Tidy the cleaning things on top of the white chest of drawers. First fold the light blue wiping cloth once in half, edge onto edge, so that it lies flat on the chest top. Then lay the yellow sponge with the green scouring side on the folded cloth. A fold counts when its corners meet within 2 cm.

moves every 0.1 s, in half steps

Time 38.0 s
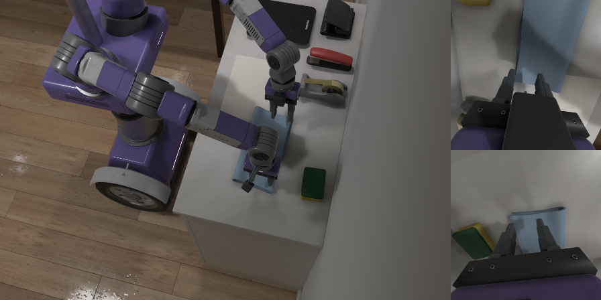C564 R503832386500600500405500532042e436748408 L521831437502596473406511532042e471756506

R498454501 L500454500
R500474500 L500476500
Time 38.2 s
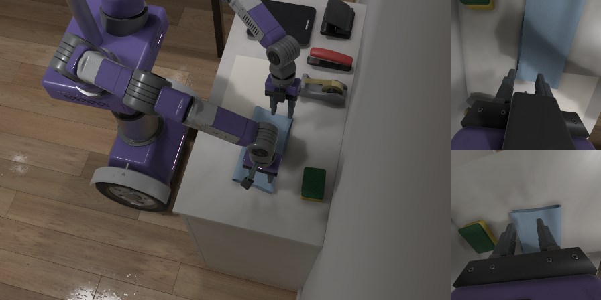C564 R503828386500600500405500532042e436746408 L521827437502596473406511532042e470754506

L500492500
hold
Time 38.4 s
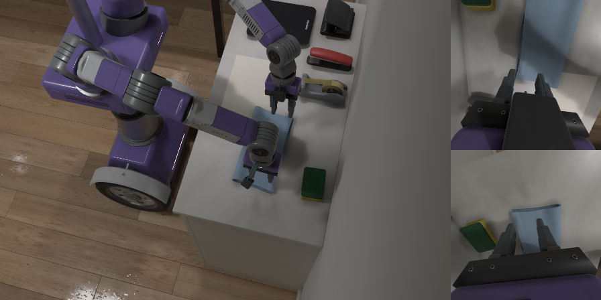C564 R503827386500600500405500532042e435745408 L520826437502596474406511532042e470753506

L500500500
R504498500499500498497 L498496501
R526492498496500488500 L494484506504500500500
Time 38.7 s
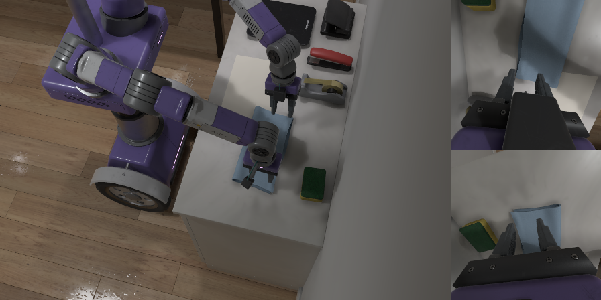C564 R503827386500600500405500532042e436745408 L520826437502596474406511532042e470753507

R554486494492502477500 L487466514510498502500
R581484491487504466500 L479450529514498501500
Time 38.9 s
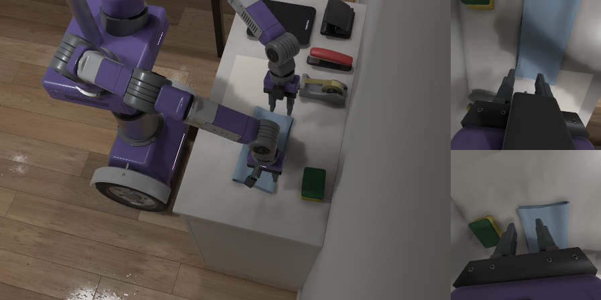C564 R509826386508600497406508532039e436745409 L519823438502597477406509532042e469750506

R598488489485506458470 L472444549517498502500
R601496489484506457500 L469446569517500502500
